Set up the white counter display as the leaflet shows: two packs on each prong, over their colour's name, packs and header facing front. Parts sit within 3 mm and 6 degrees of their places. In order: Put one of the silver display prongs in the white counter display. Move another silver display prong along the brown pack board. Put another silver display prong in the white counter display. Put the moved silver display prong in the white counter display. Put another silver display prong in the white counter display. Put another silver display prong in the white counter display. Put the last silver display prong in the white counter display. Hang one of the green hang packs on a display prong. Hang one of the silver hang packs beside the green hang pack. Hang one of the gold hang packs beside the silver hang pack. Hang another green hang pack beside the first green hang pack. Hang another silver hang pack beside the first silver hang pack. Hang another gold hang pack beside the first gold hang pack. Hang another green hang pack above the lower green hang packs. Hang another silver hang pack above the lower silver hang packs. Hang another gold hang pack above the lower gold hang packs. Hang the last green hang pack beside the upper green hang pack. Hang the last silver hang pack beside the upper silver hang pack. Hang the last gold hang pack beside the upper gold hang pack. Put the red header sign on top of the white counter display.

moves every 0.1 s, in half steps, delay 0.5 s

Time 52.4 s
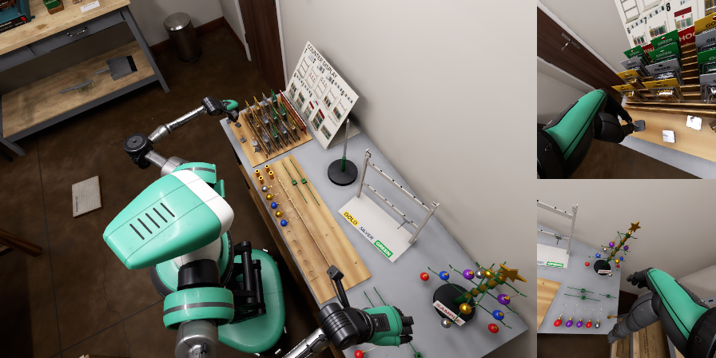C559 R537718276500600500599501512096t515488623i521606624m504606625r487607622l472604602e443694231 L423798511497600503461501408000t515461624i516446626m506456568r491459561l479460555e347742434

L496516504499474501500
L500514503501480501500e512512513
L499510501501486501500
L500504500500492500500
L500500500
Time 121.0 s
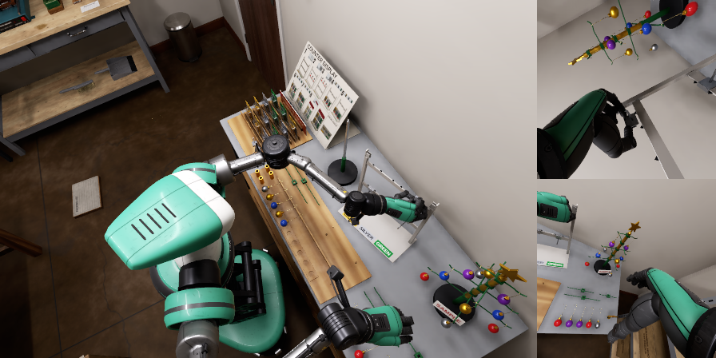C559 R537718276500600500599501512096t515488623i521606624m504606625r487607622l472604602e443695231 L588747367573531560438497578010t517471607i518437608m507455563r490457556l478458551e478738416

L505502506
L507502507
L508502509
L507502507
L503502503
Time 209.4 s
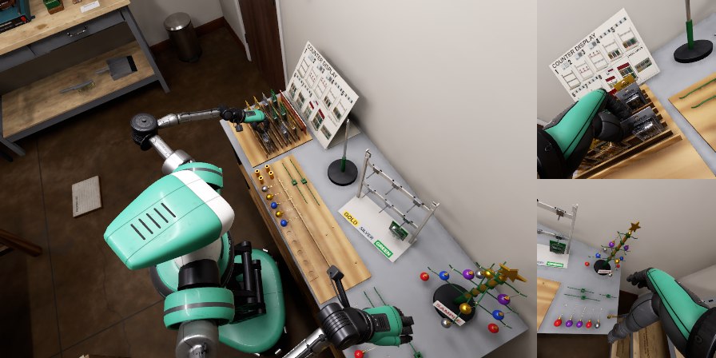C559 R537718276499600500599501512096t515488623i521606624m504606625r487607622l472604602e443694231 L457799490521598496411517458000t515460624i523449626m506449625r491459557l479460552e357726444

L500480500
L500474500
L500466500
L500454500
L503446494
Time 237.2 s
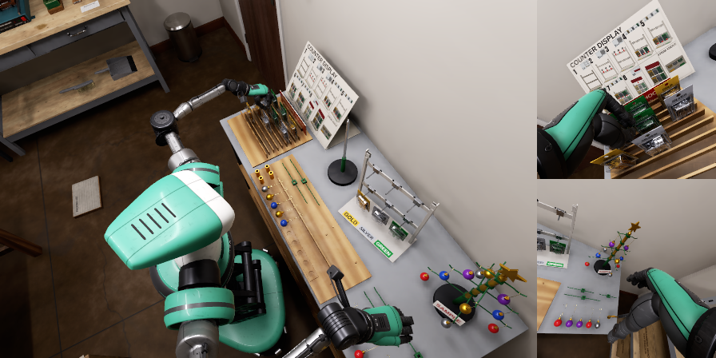C559 R537718276500600500599501512096t515488623i521606624m504606625r487607622l472604602e443695231 L463791520521598496411517458005t514470625i523452625m506448626r490458558l479459553e370737456

L503522500
L500516500
L500510500
L500504500
L500502500
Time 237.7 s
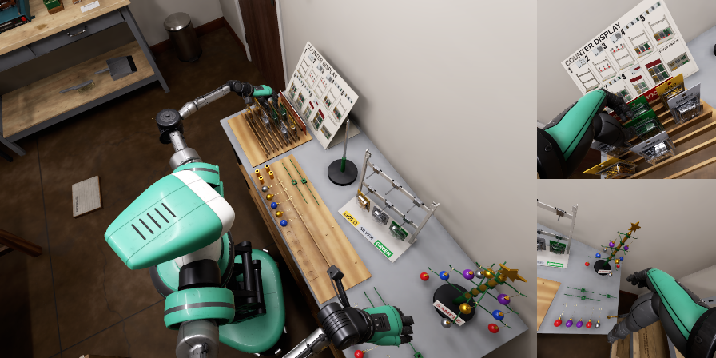C559 R537718276499600500599501512096t515488623i521606624m504606625r487607622l472604602e443695231 L467797522521598496411517458016t515469624i524437625m507438626r490460566l479461559e374739459

hold
hold
Lt500497500i499503500m500504500
Lt500494500i499506500m500506500
Lm500506500
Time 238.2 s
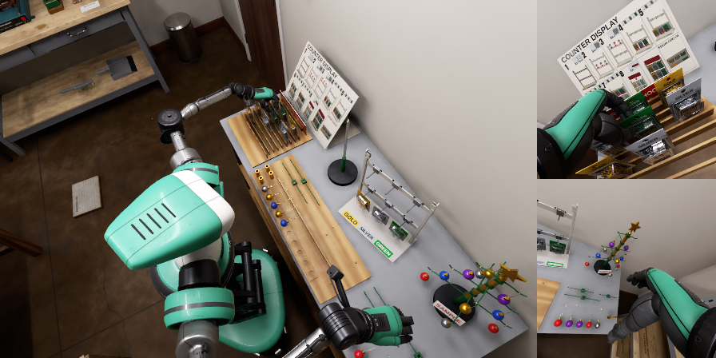C559 R537718276499600500599501512096t515488623i521606624m504606625r487607622l472604602e443695231 L467799522521598496411517458016t515469624i524437625m507438626r490460566l479461560e375739459

Lt500495500i500506500m500506500
Lt500495500i500506500m500506500
Lt500495500i500506500
Li500503499m500502499
Lt500495498i499503499m499504498r500500499l500500499
Lt501489495i499505497m499506496r500500497l500500497
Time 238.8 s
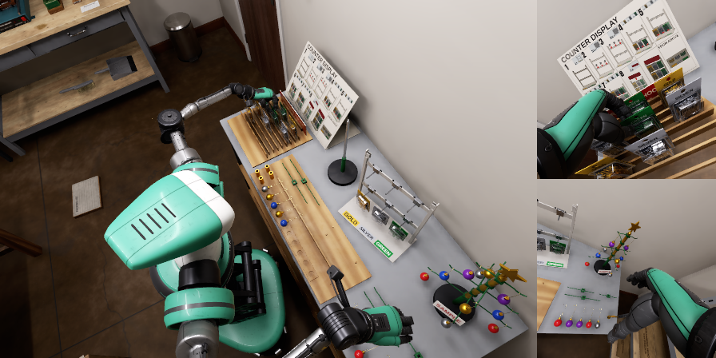C559 R537718276499600500599501512096t515488623i521606624m504606625r487607622l472604602e443695231 L467799522521598496411517458004t515463625i523443626m507445626r490460566l479461560e375739459

Lt501486494i498507497m499508496
Lr500500497l500500497
Li498507497r500500497l501500498
Ll501499498
Lr500500497l500499498
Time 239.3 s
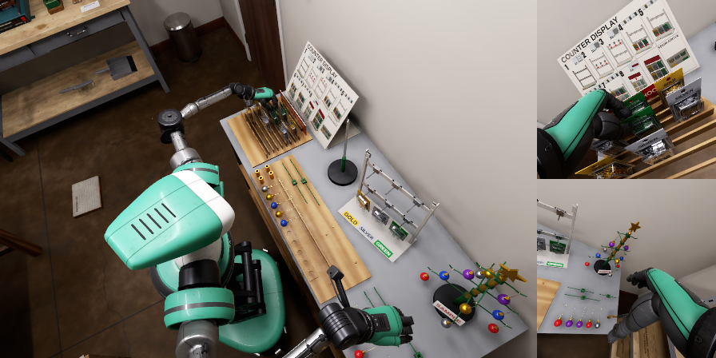C559 R537718276499600500599501512096t515488623i521606624m504606625r487607622l472604602e443695231 L467799522521598496411517458000t515460624i524447626m506448626r490460565l479461558e375739459

hold
Lr500499497l500500498
L497496500
Lr499499498l500499498
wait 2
L499496499r500499499l500499499
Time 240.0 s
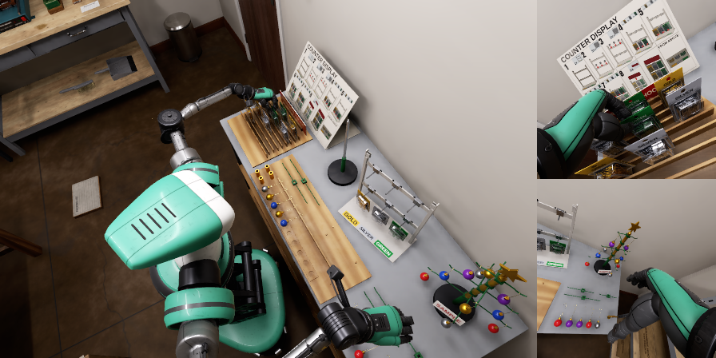C559 R537718276499600500599501512096t515488623i521606624m504606625r487607622l472604602e443695231 L467799522521598496411517458000t515459624i523448625m506448625r491460559l479460553e375739459

L500492500
L500488500
L499486499
L499486499
L500484500
L500478500
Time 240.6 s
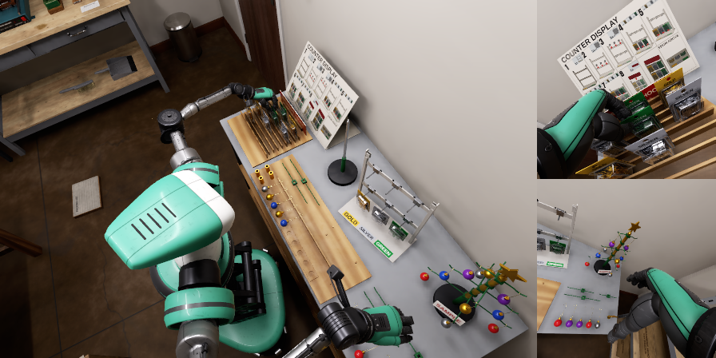C559 R537718276499600500599501512096t515488623i521606624m504606625r487607622l472604602e443695231 L467798522521598496411517458000t515459624i523448625m506448625r490458556l478458551e375739459

L500470500
L499458499
L501446499
L506436497
L513430493
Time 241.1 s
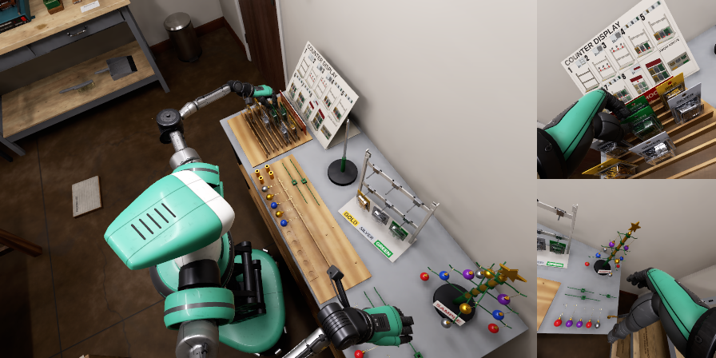C559 R537718276499600500599501512096t515488623i521606624m504606625r487607622l472604602e443695231 L467794522521598496411517458000t515459624i523448625m506448625r490458556l478458551e374738458

L530422483
L545418469
L557428452501498499500
L561442437
L561462421500496497500
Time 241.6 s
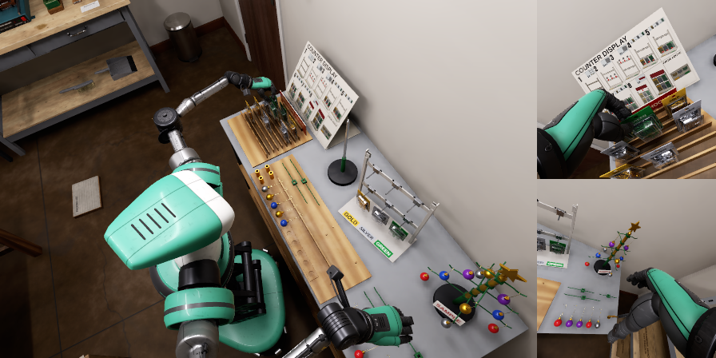C559 R537718276500600500599501512096t515488623i521606624m504606625r487607622l472604602e443695231 L468779521521598496411517458000t515459624i523448625m506448625r490458556l478458551e374735458

L557478411502496496500e499492499
L553490407502496496500
L548498405
L547506404500496497500
L547508401502496496500
